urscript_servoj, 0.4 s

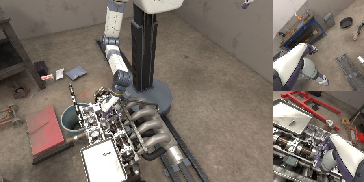R joints -6 15 11 98 -16 -79 92, 432 -459 739, 27 7 -96, -6 -99 -9, 6, tips 18 32 107, 18 61 109, 6 44 65, -10 43 57, -22 42 52. L joints 88 3 -49 77 40 -110 50, 625 -13 1258, 0 0 -100, -100 0 0, 96, tips 15 12 123, 21 -106 124, 4 -106 125, -13 -107 122, -28 -104 102. Torso joints 751. Base. Camera 920 -563 1474, -61 29 -74, 44 90 -1
servoj([-0.1069, 0.2549, 0.1955, 1.7164, -0.2738, -1.3754, 1.6103]) # right
rq_move(240) # right
set_thumb([0.018, 0.032, 0.107]) # right
set_index([0.018, 0.061, 0.109]) # right
set_middle([0.006, 0.044, 0.065]) # right
set_ring([-0.010, 0.043, 0.057]) # right
set_little([-0.022, 0.042, 0.052]) # right
servoj([1.5401, 0.0528, -0.8511, 1.3431, 0.7019, -1.9131, 0.8696]) # left
rq_move(0) # left
set_thumb([0.015, 0.012, 0.123]) # left
set_index([0.021, -0.106, 0.124]) # left
set_middle([0.004, -0.106, 0.125]) # left
set_ring([-0.013, -0.107, 0.122]) # left
set_little([-0.028, -0.104, 0.102]) # left
set_torso([0.751])
set_base([0.000, 0.000, 0.0000])

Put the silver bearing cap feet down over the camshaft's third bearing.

servoj([-0.1054, 0.2516, 0.1942, 1.6971, -0.2774, -1.3586, 1.6156]) # right
rq_move(255) # right
set_thumb([0.018, 0.034, 0.105]) # right
set_index([0.019, 0.055, 0.106]) # right
set_middle([0.006, 0.044, 0.064]) # right
set_ring([-0.010, 0.043, 0.058]) # right
set_little([-0.021, 0.042, 0.052]) # right
servoj([1.5404, 0.0518, -0.8517, 1.3410, 0.7016, -1.9123, 0.8692]) # left
